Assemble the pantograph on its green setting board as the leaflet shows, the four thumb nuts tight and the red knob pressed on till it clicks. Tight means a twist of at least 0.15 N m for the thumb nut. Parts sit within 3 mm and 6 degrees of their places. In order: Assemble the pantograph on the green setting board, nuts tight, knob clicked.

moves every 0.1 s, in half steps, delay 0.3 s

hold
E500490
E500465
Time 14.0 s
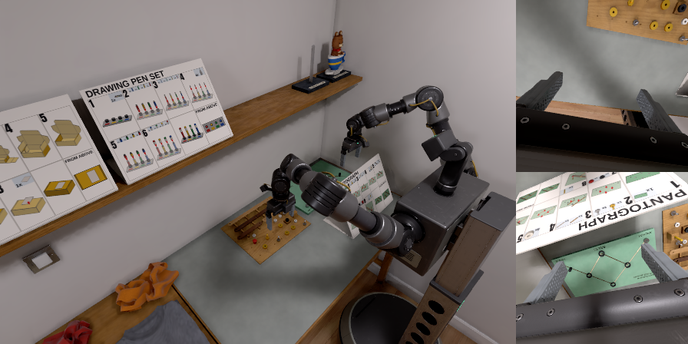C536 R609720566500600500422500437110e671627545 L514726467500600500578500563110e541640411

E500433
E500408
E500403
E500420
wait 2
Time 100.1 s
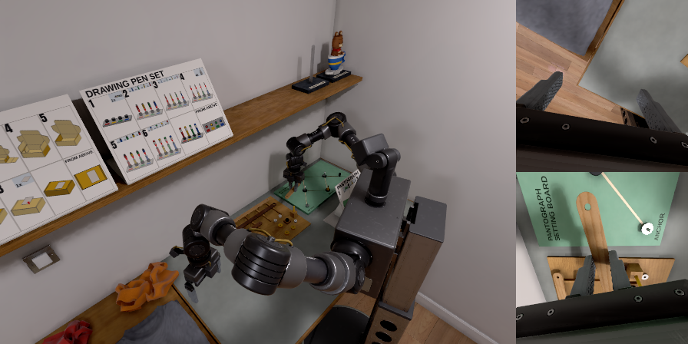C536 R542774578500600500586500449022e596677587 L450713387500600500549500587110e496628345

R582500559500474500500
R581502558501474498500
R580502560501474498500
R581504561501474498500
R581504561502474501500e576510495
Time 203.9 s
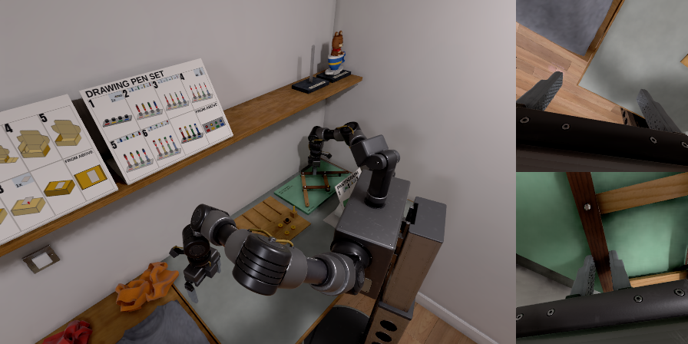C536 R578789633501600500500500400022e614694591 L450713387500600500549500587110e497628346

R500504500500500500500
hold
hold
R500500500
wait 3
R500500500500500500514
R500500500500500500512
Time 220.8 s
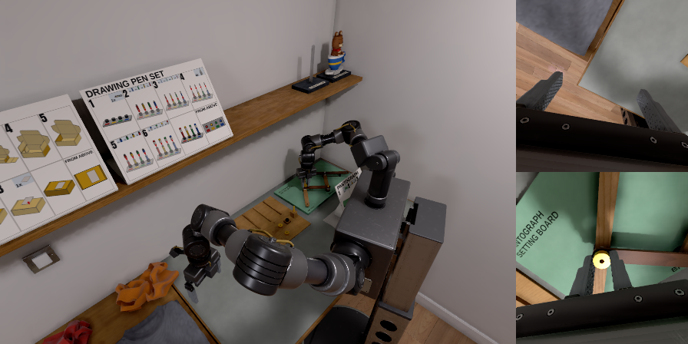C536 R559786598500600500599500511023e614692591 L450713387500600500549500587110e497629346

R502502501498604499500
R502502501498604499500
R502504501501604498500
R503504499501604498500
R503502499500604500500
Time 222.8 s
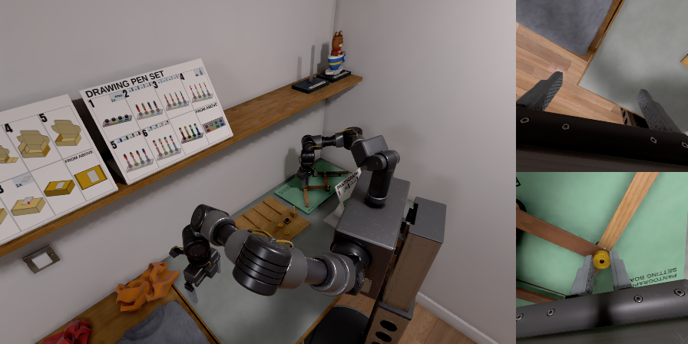C536 R559786598499600500423500436023e616700590 L450713387500600500549500587110e497629346

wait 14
R500500500500500500515
R500500500500500500514
hold
hold
hold
hold
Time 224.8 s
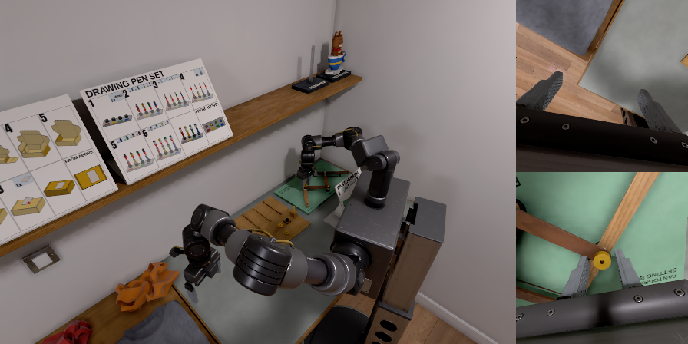C536 R559786598500600500423500436037e616700591 L450713387500600500549500587110e497629346

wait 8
R500500500500486500500
R500500500500462500500
R500500500500440500500
R500500500500432500500
R500500500500432500500
R500500500500432500500
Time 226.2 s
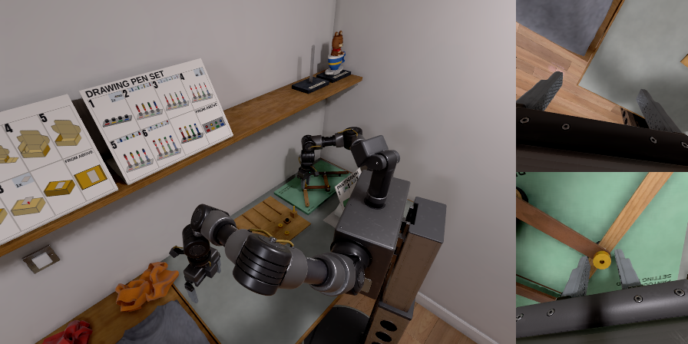C536 R559786599500600500438500421037e616700591 L450713387500600500549500587110e497629346

R501500498500432500500
R501500498500430500500
R500498500500430500500
R500498500500432500500
R500500500500432500500
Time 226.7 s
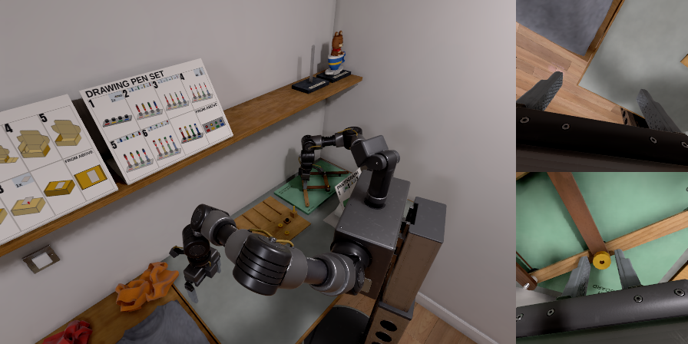C536 R559787598500600499492499400037e616700591 L450713387500600500549500587110e497629346

R501500498500432500500
R502500501500430500500
R500500500500430500500
R500500500500432500500
R500500500502432501500
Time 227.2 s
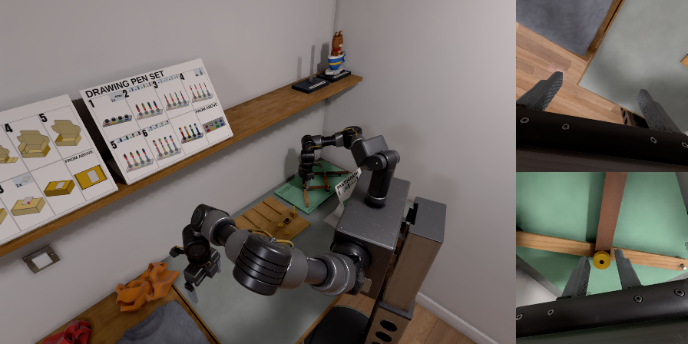C536 R559786598500600499548499412037e616699591 L450713387500600500549500587110e497629346

R500500500502432501500
R500500500500432500500
R500498500500432500500
R500500500500432500500
R500500500500432500500
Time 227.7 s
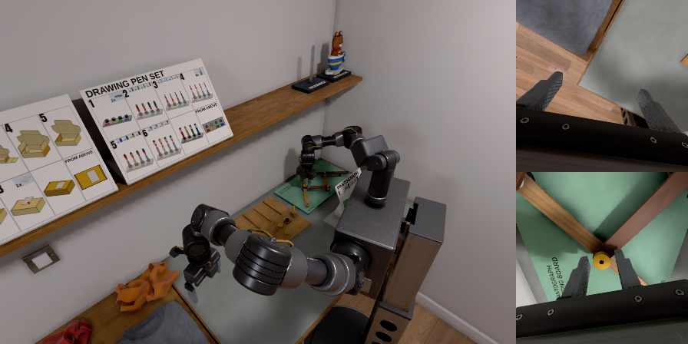C536 R559786599500600500588500453037e615699591 L450713387500600500549500587110e497629346

R500500500500432500500
R500498500500430500500
R503500499500430500500
R500500500500432500500
R500500500500432500500
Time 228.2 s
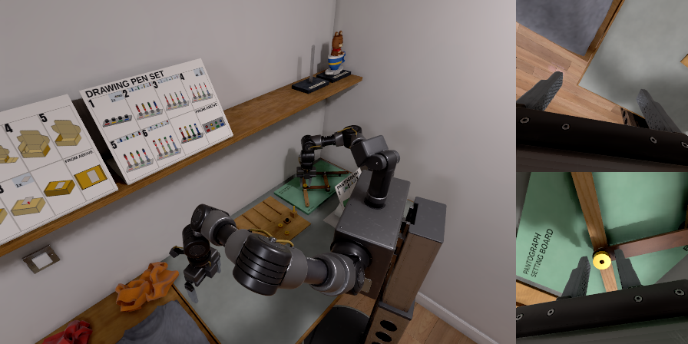C536 R559786599500600500600500509037e615698591 L450713387500600500549500587110e497629346

R500500500500432500500
R500500500500446500500
R498500499500470500500
hold
R500500500
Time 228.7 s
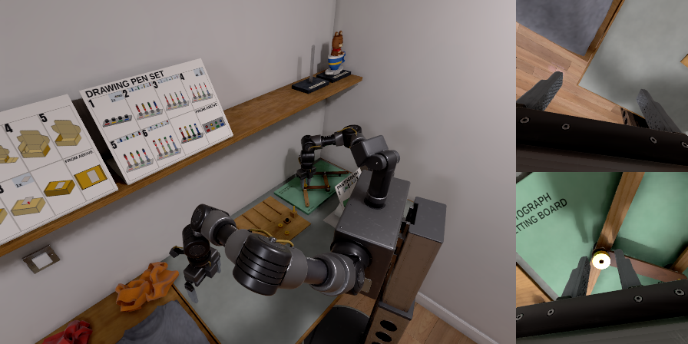C536 R559786599500600500580500561037e615697591 L450713387500600500549500587110e497629346

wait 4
R500500500500500500495
hold
R500500500500500500495
hold
R500498500500500500495
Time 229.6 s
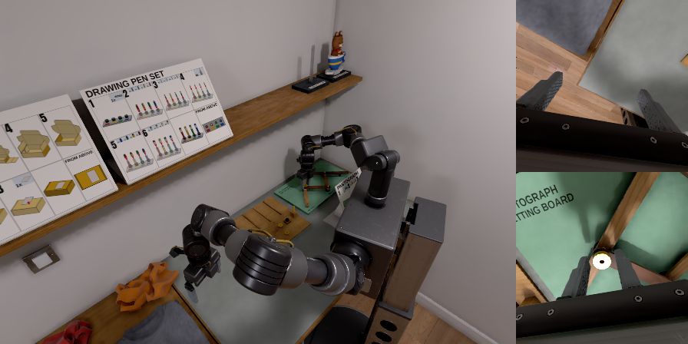C536 R559786599500600500577500564032e615697591 L450713387500600500549500587110e497629346

hold
R500498500500500500495
hold
R500500500500500500495
hold
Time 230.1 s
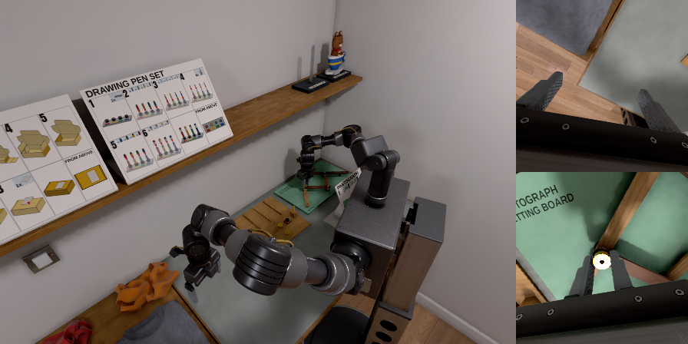C536 R559786599500600500577500564024e615697591 L450713387500600500549500587110e497629346

hold
R500498500500500500504
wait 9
R500500500
hold
hold
hold
hold
R500498500502506501500
R500498500502520501500
R500498500500530500500
R500500500500534500500
R500500500500534500500
R500500500500534500500
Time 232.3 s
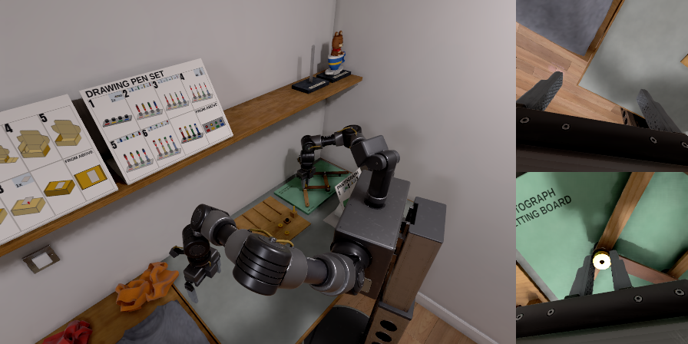C536 R559786599500600500583500555023e615698591 L450713387500600500549500587110e497629346

R500500500500534500500
R500500500500536500500
R500500500500536500500
R500500500500534500500
R500500500500534500500
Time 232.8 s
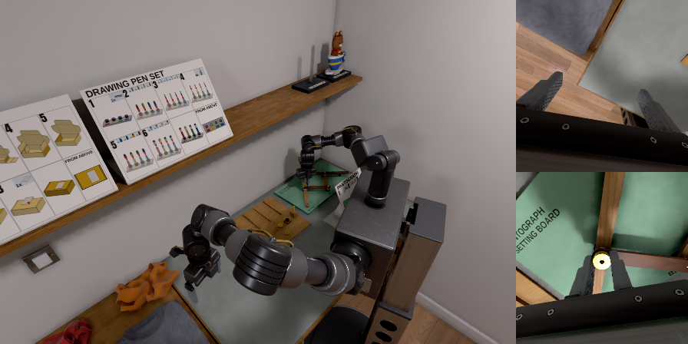C536 R559786599500600500596500529023e615699591 L450713387500600500549500587110e497629346

R500500500500534500500
R500500500500534500500
R500498500500534500500
R500498500502534501500
R500498500502534501500
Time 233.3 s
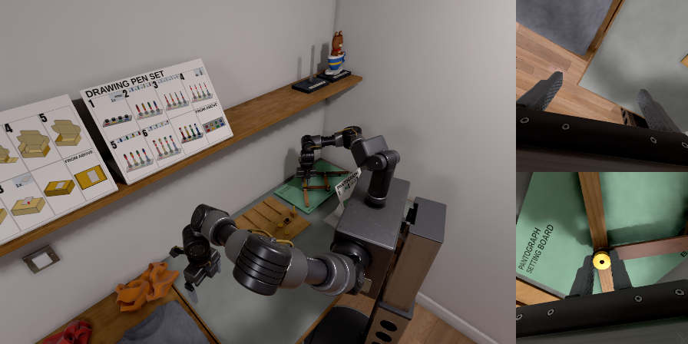C536 R559787599500600500600500500023e615699591 L450713387500600500549500587110e497629346

R500500500500534500500
R500500500500534500500
R500500500500528500500
hold
hold
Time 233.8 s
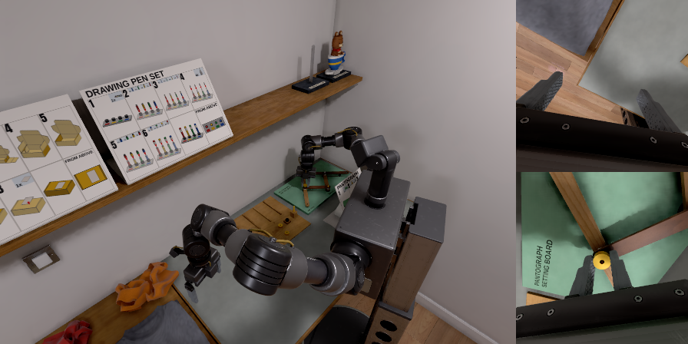C536 R559787599500600500596500471023e615700590 L450713387500600500549500587110e497629346

hold
R500498500500518500500
R500498500500550500500
R500500500500576500500
R500500500500588500500
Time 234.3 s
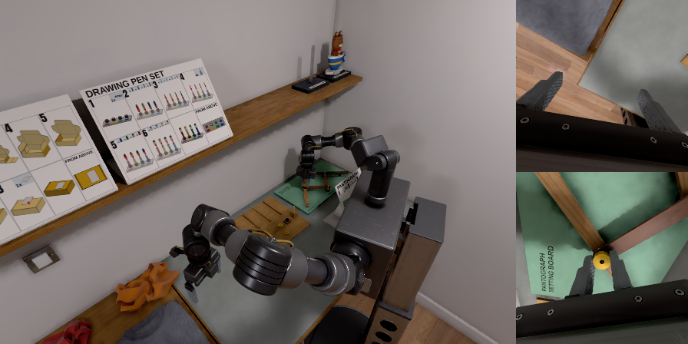C536 R559787599500600500593500462023e615700590 L450713387500600500549500587110e497629346

R500500500500590500500
R500500500500590500500
R500500500500590500500
R500500500500590500500
R500498500500590500500
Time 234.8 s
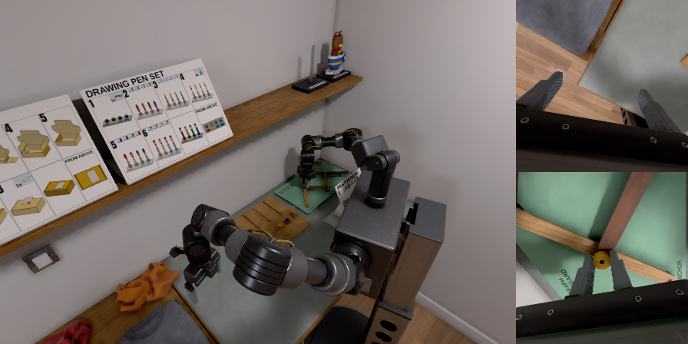C536 R559787599500600499546499411023e616702590 L450713387500600500549500587110e497629346

R500498500500590500500
R500500500500588500500
R500500500502588501500
R500500500502590501500
R500500500500590500500
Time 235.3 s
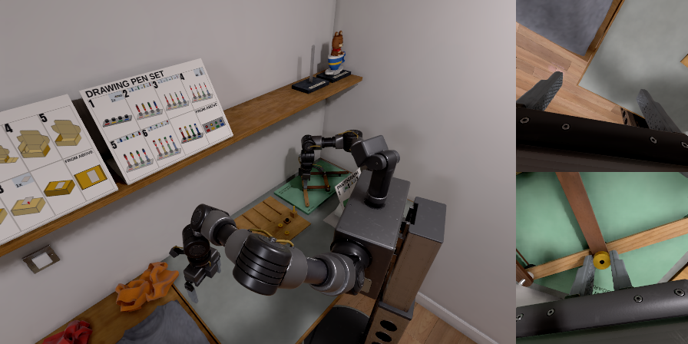C536 R559787599500600499473499404023e616704590 L450713387500600500549500587110e497629346

R500500500500590500500
R500500500500572500500
R500500500500540500500
hold
hold
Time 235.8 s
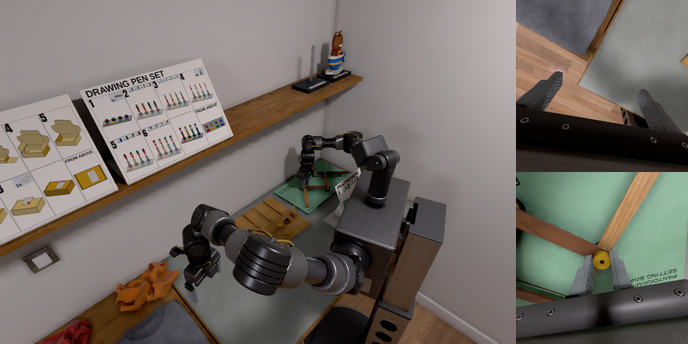C536 R559787599500600500416500446023e617706590 L450713387500600500549500587110e497629346

hold
R500500500500500500514
hold
hold
hold
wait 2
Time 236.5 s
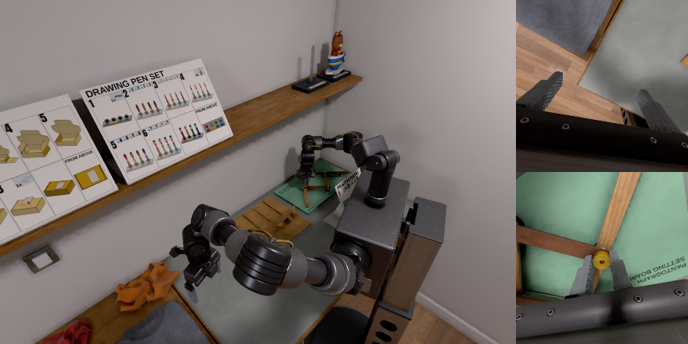C536 R559787599500600500413500451032e616706590 L450713387500600500549500587110e497629346

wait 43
R500500500500516500500e499490502
R500500500500532500500e499482502
R500498500500542500500e496476503
R500498500500544500500e499476502
R500500500500544500500
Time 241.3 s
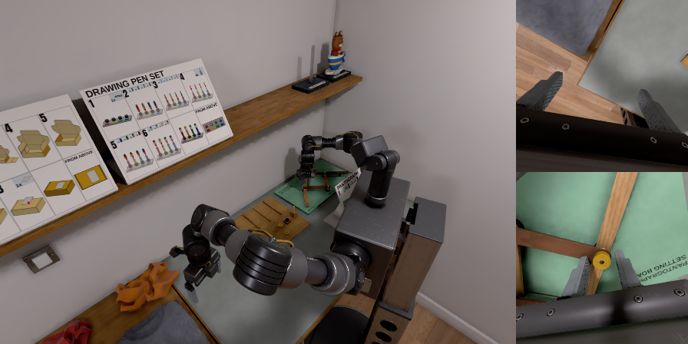C536 R559787599500600500409500459037e616705590 L450713387500600500549500587110e497629346

R500500500500540500500
R501500498500526500500e503512499
hold
R502500501500502500500
hold
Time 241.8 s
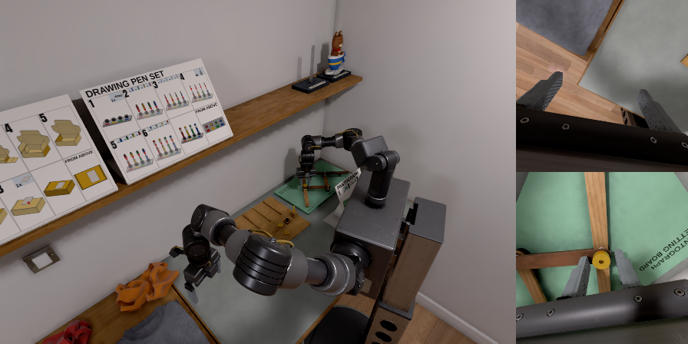C536 R559787599500600500400500491037e616703590 L450713387500600500549500587110e497629346

hold
R500500500500500500495
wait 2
R500500500500500500504
R500500500500500500504
R501500498500500500504
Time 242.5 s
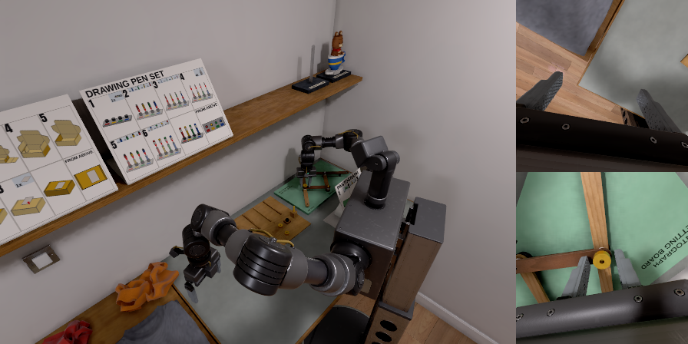C536 R559787599500600500400500492032e616703590 L450713387500600500549500587110e497629346

R501500498500500500504
R500500500500500500504
hold
hold
hold
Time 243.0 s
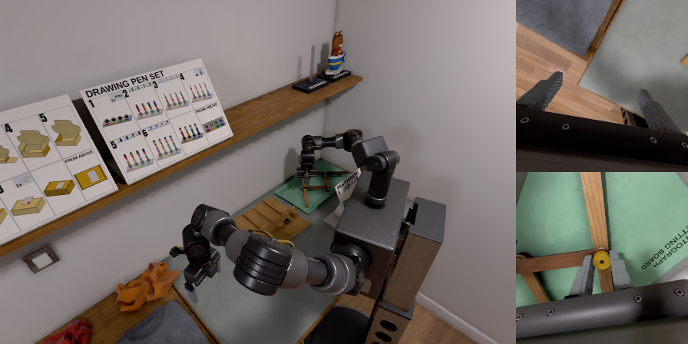C536 R559787599500600500400500492024e616703590 L450713387500600500549500587110e497629346

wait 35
R500500500500500500514
hold
hold
hold
hold
hold
hold
hold
hold
hold
hold
R500500500500490500500
R500500500500468500500
R500500500500448500500
R501500498500438500500
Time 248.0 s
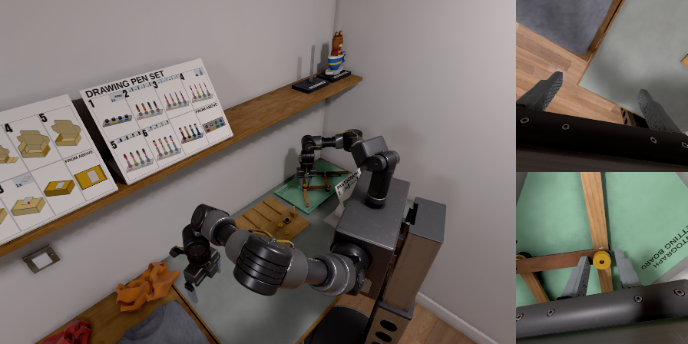C536 R559787599500600500400500492038e616703590 L450713387500600500549500587110e497629346

R501500498500438500500
R500498500500438500500
R500498500500438500500
R500500500500438500500
R500500500500438500500
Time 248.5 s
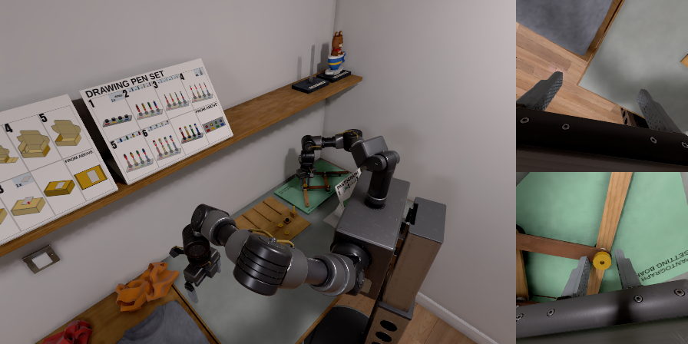C536 R559787598500600500414500450038e616703590 L450713387500600500549500587110e497629346

R500500500500438500500
R500500500500438500500
R498500499500438500500
R498498499500438500500
R500498500500438500500
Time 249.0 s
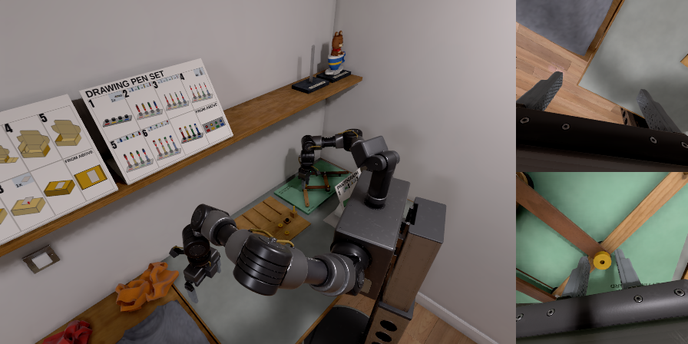C536 R559787599500600500451500413038e616703590 L450713387500600500549500587110e497629346

R501500498500438500500
R503500499500438500500
R500500500500438500500
R502500501500438500500
R500500500500438500500
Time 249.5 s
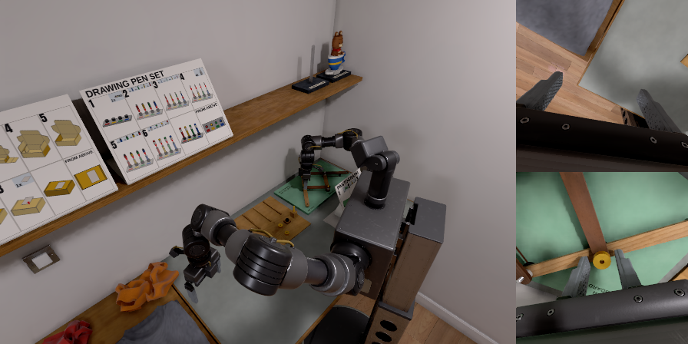C536 R559787598500600500501500400038e616702590 L450713387500600500549500587110e497629346

R500500500500438500500
R500500500500438500500
R500500500500438500500
R500500500500438500500
R500498500500438500500
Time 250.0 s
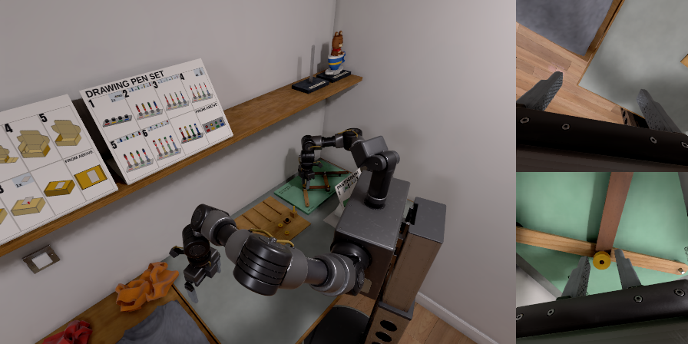C536 R559787599500600500551500414038e616702590 L450713387500600500549500587110e497629346

R500498500500448500500
hold
hold
R500502500500500500500
hold
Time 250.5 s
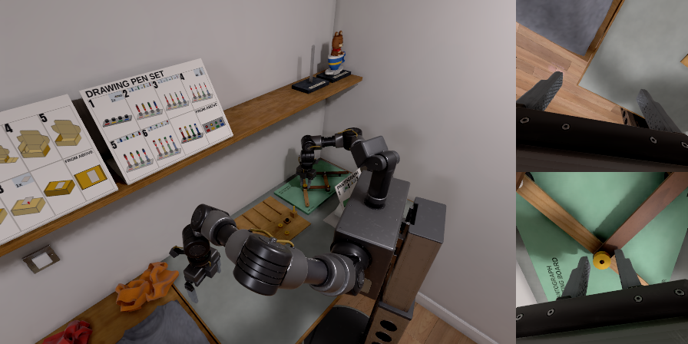C536 R559787599500600500585500448038e616701590 L450713387500600500549500587110e497629346

R500500500
hold
hold
hold
R500500500502500501495
hold
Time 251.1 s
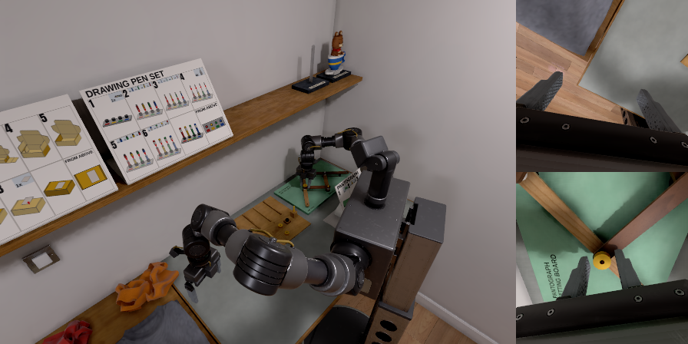C536 R559787599500600500586500449038e616701590 L450713387500600500549500587110e497629346

hold
hold
hold
R500500500498500499495
hold
R500500500500500500495
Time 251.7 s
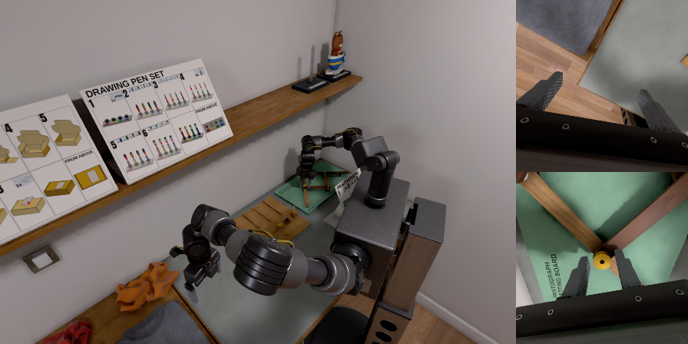C536 R559787599500600500586500449033e616701590 L450713387500600500549500587110e497629346

hold
R500500500500500500495
hold
R500500500500500500495
hold
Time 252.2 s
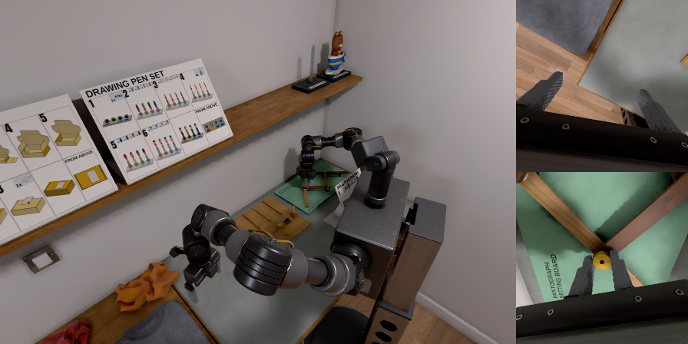C536 R559787599500600500586500449025e616701590 L450713387500600500549500587110e497629346

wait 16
R500500500500512500500
R500500500500540500500
R500500500500566500500
R500500500500578500500
R500500500500578500500
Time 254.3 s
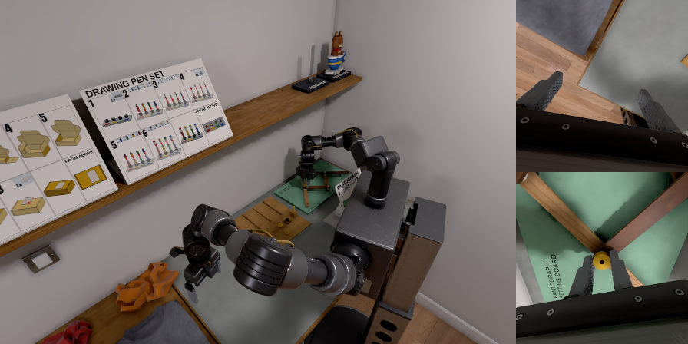C536 R559787599500600500583500445024e616702590 L450713387500600500549500587110e497629346

R500500500500578500500
R500500500500578500500
R500500500500578500500
R500500500500578500500
R500500500500580500500
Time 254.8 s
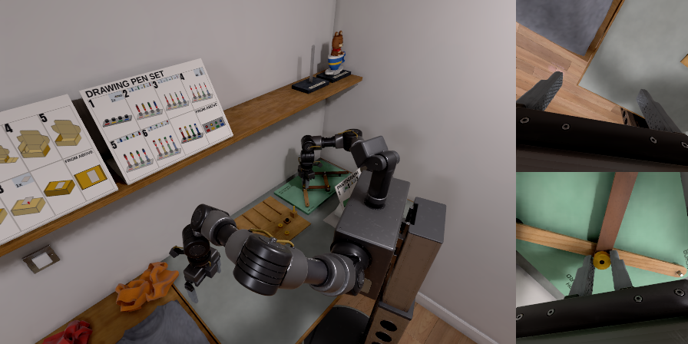C536 R559787599500600500533500406024e616703590 L450713387500600500549500587110e497629346

R500500500500580500500
R500500500500580500500
R500500500500578500500
R500500500500578500500
R500500500500578500500
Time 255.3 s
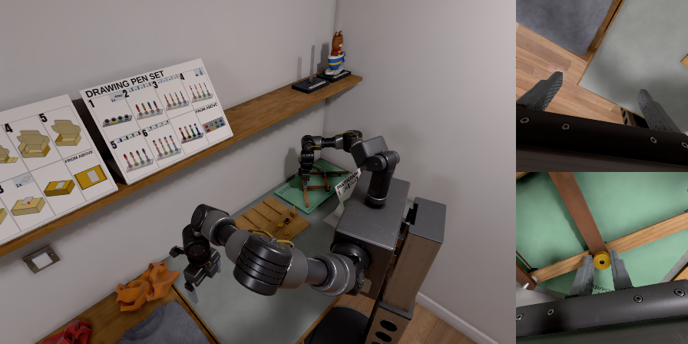C536 R559787599500600500468500405024e616705590 L450713387500600500549500587110e497629346

R500500500502578501500
R500500500502578501500
R500500500500580500500
R500500500499566502500
R500500500500538500500
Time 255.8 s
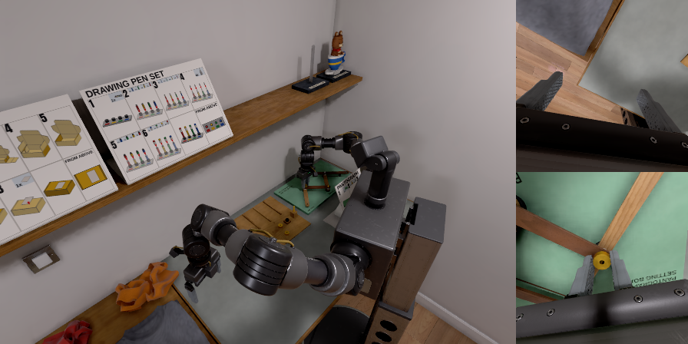C536 R559787599500600500417500445024e616706590 L450713387500600500549500587110e497629346

hold
hold
hold
R500500500500500500515
R500500500500500500513
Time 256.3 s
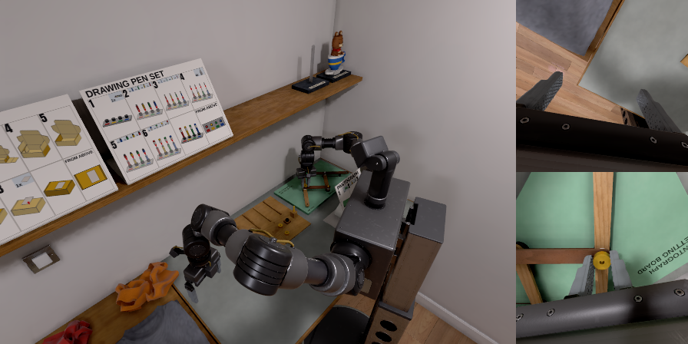C536 R559787599500600500402500479024e616706590 L450713387500600500549500587110e497629346

hold
hold
hold
hold
hold
hold
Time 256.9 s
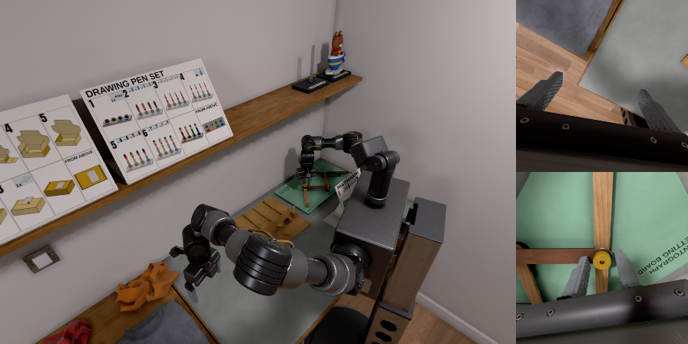C536 R559787599500600500402500479037e616706590 L450713387500600500549500587110e497629346

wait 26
R500500500500516500500e499490502
R499500502500530500500
R500500504500530500500
hold
hold
hold
R501500498500500500495
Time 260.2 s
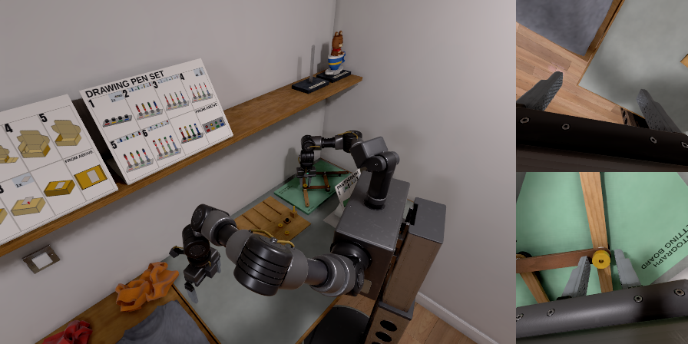C536 R559787599500600500400500495037e616705590 L450713387500600500549500587110e497629346

hold
R500500500
R500500500500500500495
R500500500
R500500500500500500495
hold
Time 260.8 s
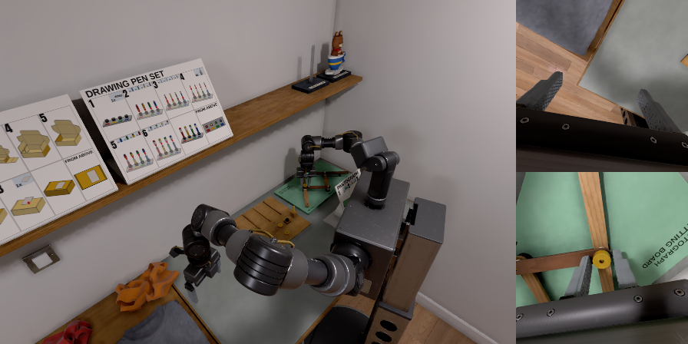C536 R559787599500600500400500495027e616705590 L450713387500600500549500587110e497629346

R500500500500500500495
hold
R500500500500500500495
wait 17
R499500502
R501500503499502502500
hold
hold
hold
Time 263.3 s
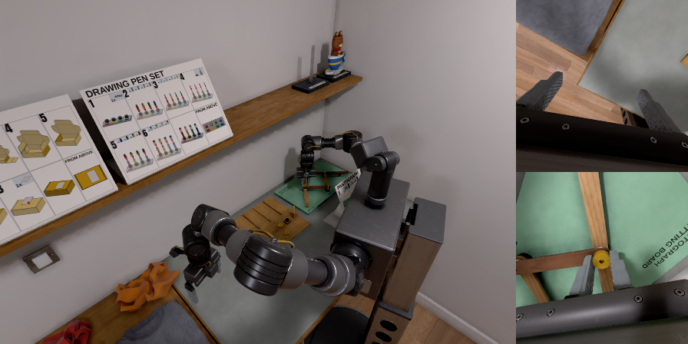C536 R559787599500600500400500495024e616705590 L450713387500600500549500587110e497629346

hold
hold
hold
hold
R500500500
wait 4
R500500500500500500515
R500500500500500500513
hold
hold
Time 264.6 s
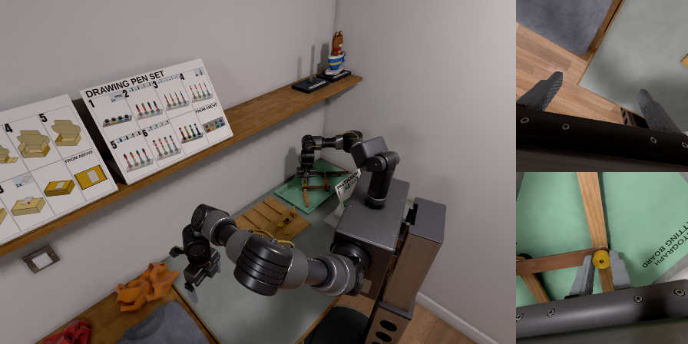C536 R559787599500600499400499496026e616705590 L450713387500600500549500587110e497629346

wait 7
R500500500500492500500
R501500498500472500500
R501500498500452500500
R499498497500442500500
R499498497500442500500
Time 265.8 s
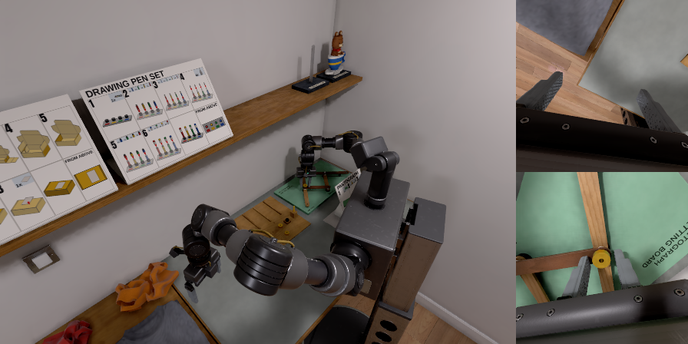C536 R559787599500600499400499492037e616705590 L450713387500600500549500587110e497629346

R499500497500442500500
R501500498500442500500
R501500498500442500500
R501500498500442500500
R503500499500442500500
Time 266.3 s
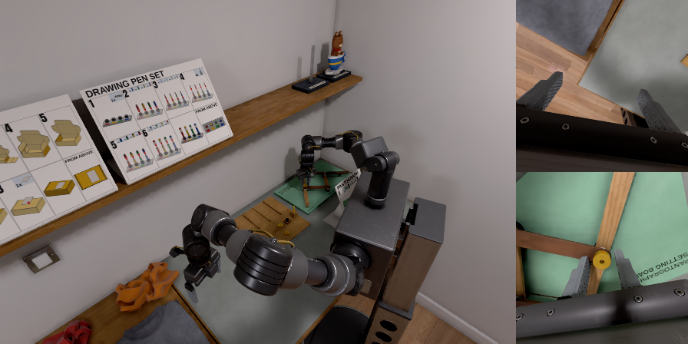C536 R559787599500600499415499447037e616705590 L450713387500600500549500587110e497629346

R500500500500442500500
R500500500500442500500
R500500500500442500500
R500498500500442500500
R500498500500442500500
